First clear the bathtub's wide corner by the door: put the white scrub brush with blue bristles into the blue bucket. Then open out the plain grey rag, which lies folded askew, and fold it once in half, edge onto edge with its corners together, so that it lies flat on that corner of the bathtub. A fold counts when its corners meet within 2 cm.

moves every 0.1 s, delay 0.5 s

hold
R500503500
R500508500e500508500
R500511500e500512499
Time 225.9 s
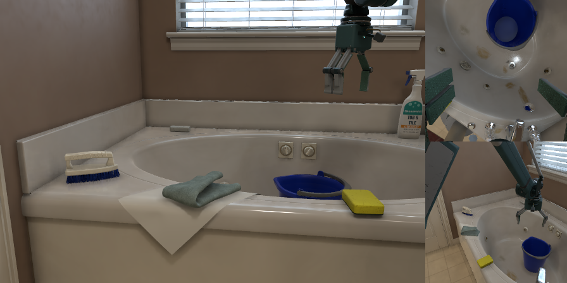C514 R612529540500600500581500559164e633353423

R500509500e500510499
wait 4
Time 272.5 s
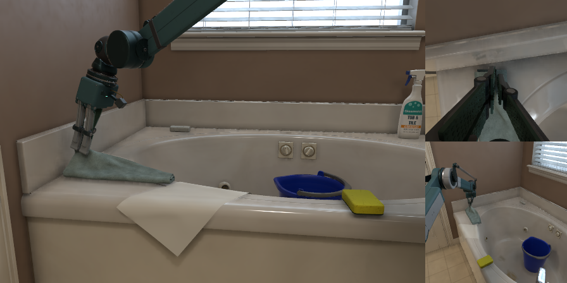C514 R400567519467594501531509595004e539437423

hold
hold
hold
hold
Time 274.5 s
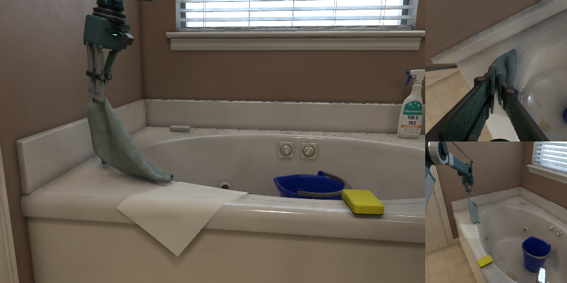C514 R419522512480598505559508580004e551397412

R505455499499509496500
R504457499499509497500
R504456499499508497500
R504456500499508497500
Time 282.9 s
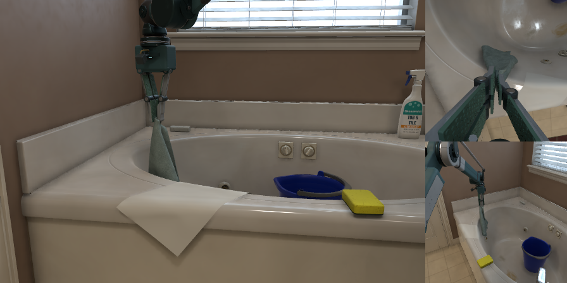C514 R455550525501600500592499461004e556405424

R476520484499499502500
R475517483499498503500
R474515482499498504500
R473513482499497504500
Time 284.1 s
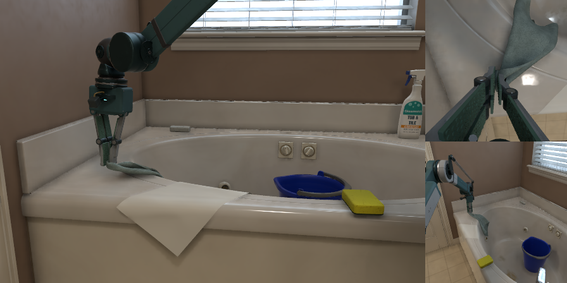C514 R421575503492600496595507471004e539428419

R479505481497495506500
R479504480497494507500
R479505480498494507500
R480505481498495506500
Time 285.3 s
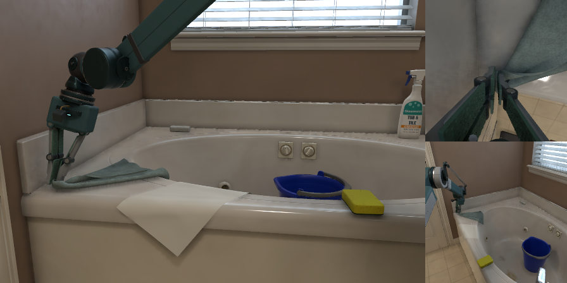C514 R394581481472595485596527490004e531436413

hold
hold
hold
hold
hold
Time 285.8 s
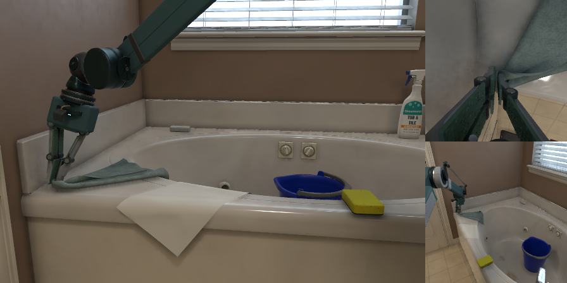C514 R394581481472595485596527490004e531436413

hold
hold
hold
hold
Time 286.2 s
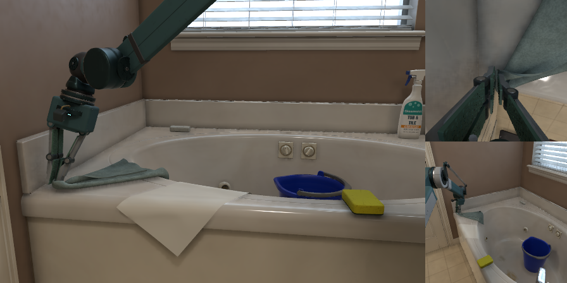C514 R394581481472595484596527490019e531436413

R501486501
R502474502500498500500
R506475505502491501500
R510487508503485501503
R513492509502482501500
R513495509502481501500
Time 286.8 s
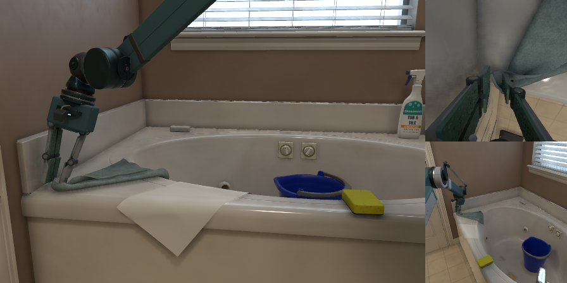C514 R394579481472595484596527490026e532435413

R513496510503482501500
R512497509503482501505
R512497510503482500500
R513497510503482500500
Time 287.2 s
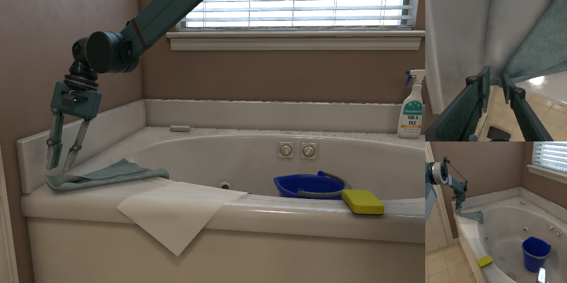C514 R398571484474595482595528511026e534430414

R513496509503482501500
R512497509503482501500
R512497509503482500500
R512497510503482500504
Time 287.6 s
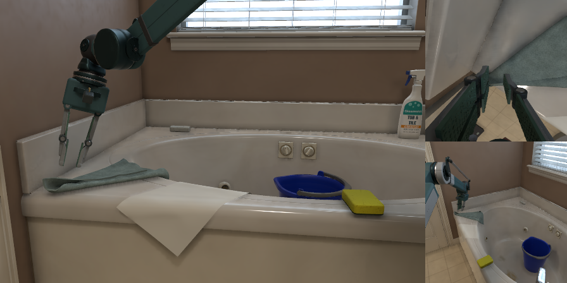C514 R404569488478595480588528539031e536430417

R513496509503482500500
R513496509503482500505
R512496510503482501500
R512497510503482501506
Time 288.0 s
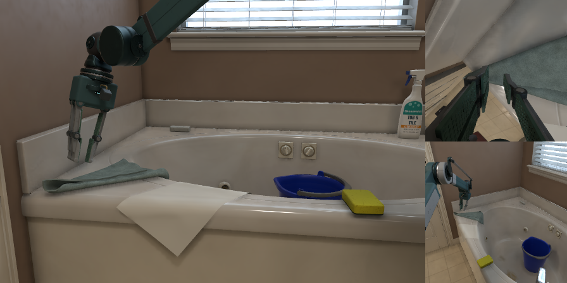C514 R410568493482596479573527563031e538430419

R513497510503482500500
R513497510503482500507
R513497509503483500500
R512497509503483500500
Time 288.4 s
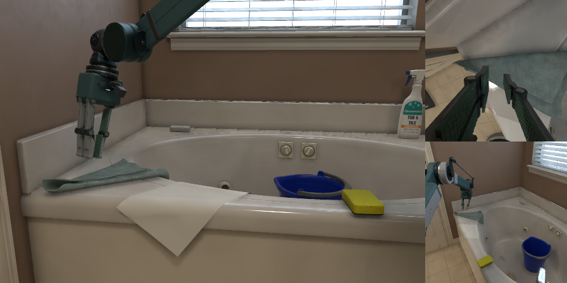C514 R415566497487597479551525582031e539430421

R512496509503482501500
R512496509503482501503
R512496509503482500500
R513497510503482500500
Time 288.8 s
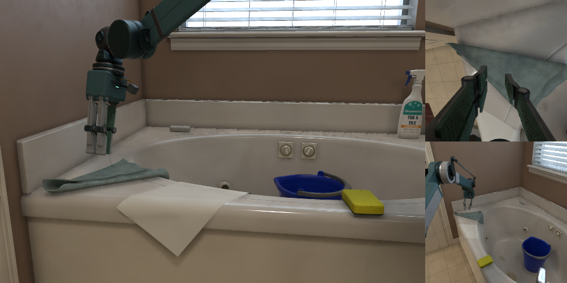C514 R421564501492598480526521594038e541429422

R513496510503482500500
R513496510504482501500
R512497510504482501500
R512497510503482500503
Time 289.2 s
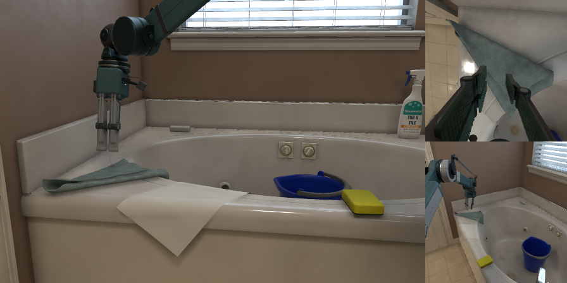C514 R427563505495598483498517599041e542426423

R512497510503482500500
R513496509503482501505
R512496509503482501500
R512496510504482500506
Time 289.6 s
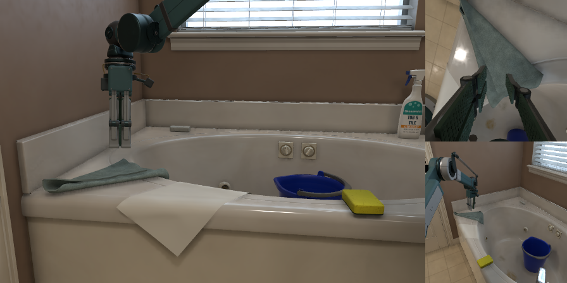C514 R433561509498599487470512595041e545423423

R513497510504482500500
R513496509503483500500
R512496510503483500500
R512497510503482501500
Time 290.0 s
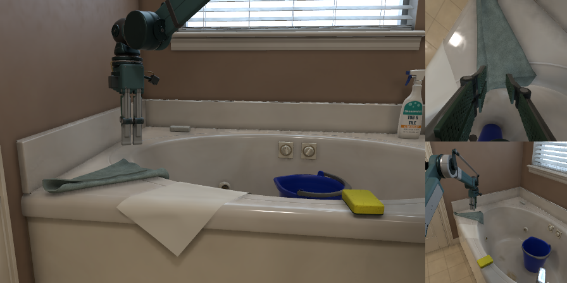C514 R438560514499600491444507583046e547419424

R512497509503482501500
R512496508503483501503
R507498505502490500500
hold
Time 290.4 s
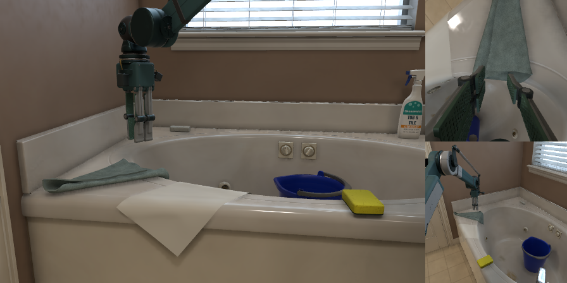C514 R444558518500600496423503564047e549414424

R499500500
hold
hold
hold
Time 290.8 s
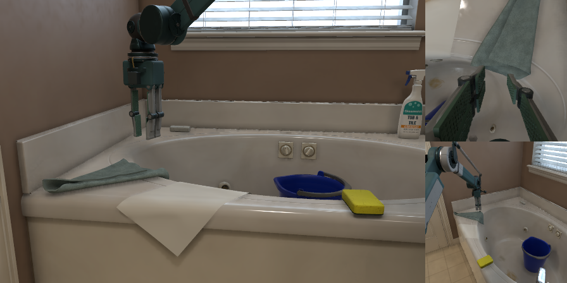C514 R449557521499600500410499545047e552410424

R500500500
R498502499500500500496
R489512496
R479524493500500500493
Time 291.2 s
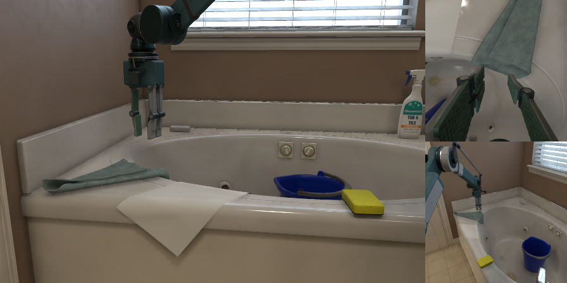C514 R449557521500600500411500545050e552410424

R475529491
R475528491501500500490
R476528492
R479527493
R486523496
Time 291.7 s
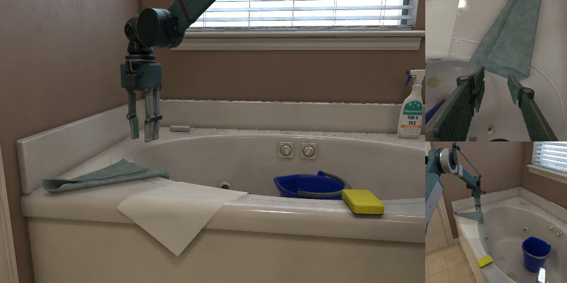C514 R444562520500600500411500545050e549416424

R492519498
R496516499
R498515499
R501509500500503500500
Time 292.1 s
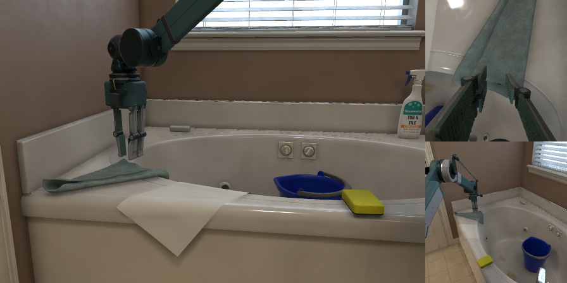C514 R433575516501600500411501545040e542430424

R505503501500506500500
R507503502500508501500
R507503503500508501500
R507503503500507500500
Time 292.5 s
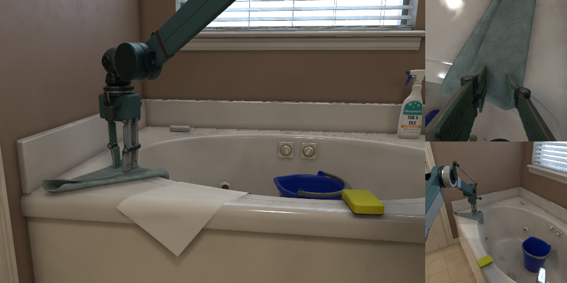C514 R431582516500600500411500545040e540436424

R508503503500507500500
R508503503500508500500
R507503503500507500500
R504504502500504500500
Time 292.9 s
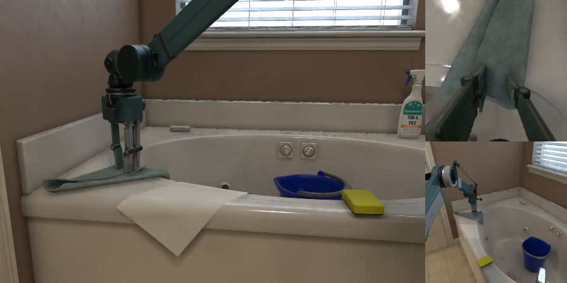C514 R433582516500600500416500554040e541435424

R502503501
hold
hold
hold
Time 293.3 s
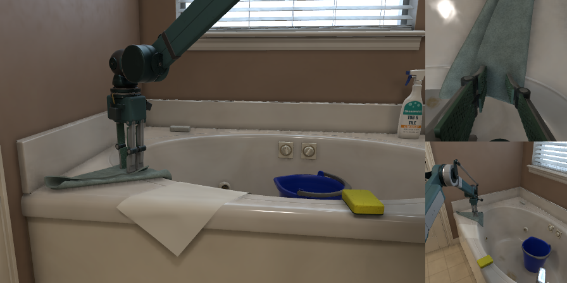C514 R436582517500600500422500563040e542433425

R502494500500499499500
R505485498500496499500
R511483495500492500500
R517485492500489500503
R520489489500486500500
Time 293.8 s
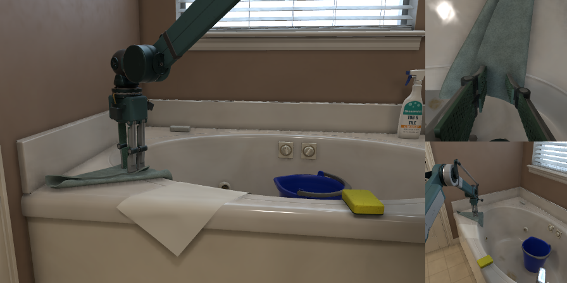C514 R436582517500600500423500564040e542433425

R522491488500485500500
R523493489499485499500
R521493489499486499500
R512496493499492499500
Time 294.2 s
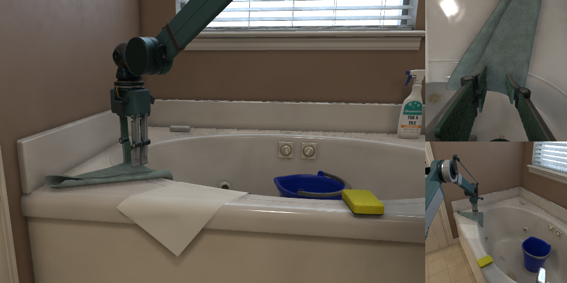C514 R441576515500600500416500555040e545423424

hold
R500501501499500498500
hold
R499501500500499500497
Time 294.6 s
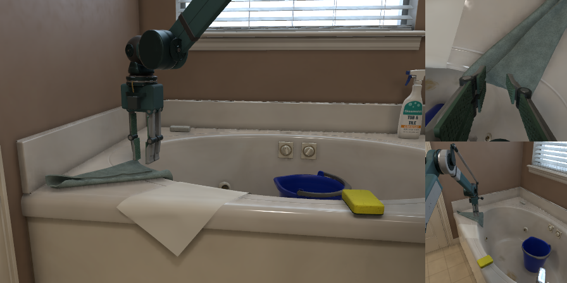C514 R450573510499600501406499534043e549411421

R500505501500494502500
R501510503501489505495
R501514504501489506500
R501516503501491505500
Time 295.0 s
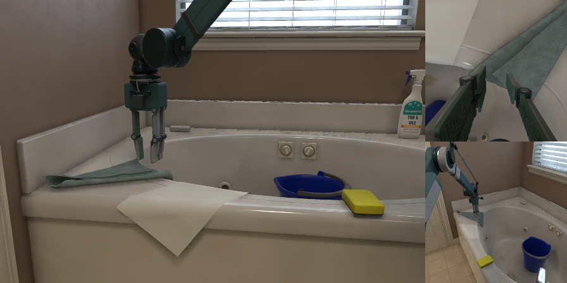C514 R452572510500600500405500532043e549411421

R501517502500495502500
R500514500500499501487
R497509500500500500500
R495502501500500500490
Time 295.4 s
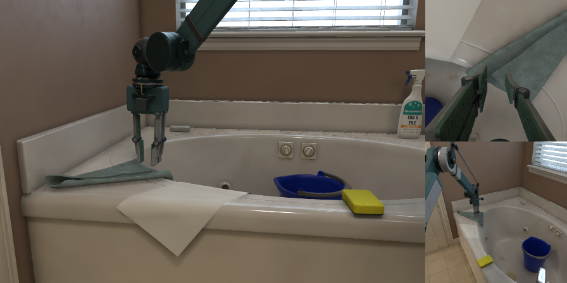C514 R452576510494600501402494520038e550411423

R493500501500500500490
R494499501500500500492
R495498501
R496496501500500500495
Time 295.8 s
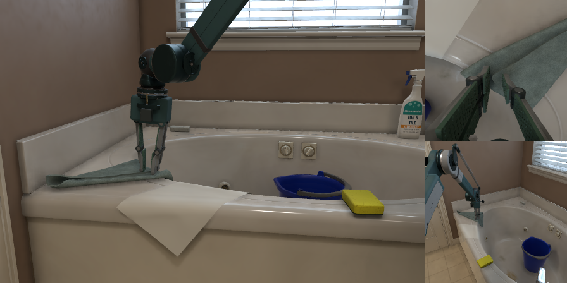C514 R451582511492600501401492515025e550414424

R496498500500500500495
R496500500
hold
hold
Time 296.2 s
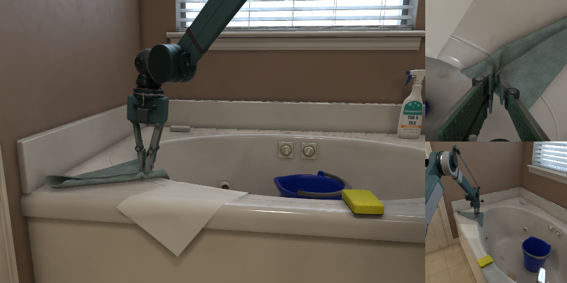C514 R449581511492600501401492515009e549416424

hold
hold
hold
hold
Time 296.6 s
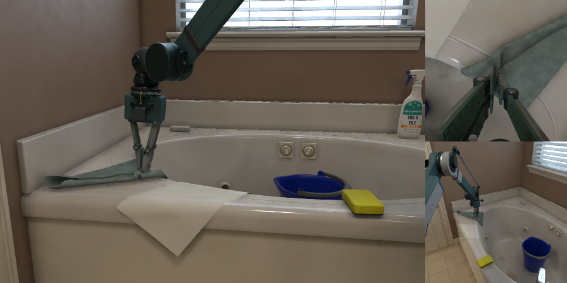C514 R447581511493600501401493515006e548417424

hold
R500500501500500500515
hold
R500500500
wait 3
R500498500
R500494500
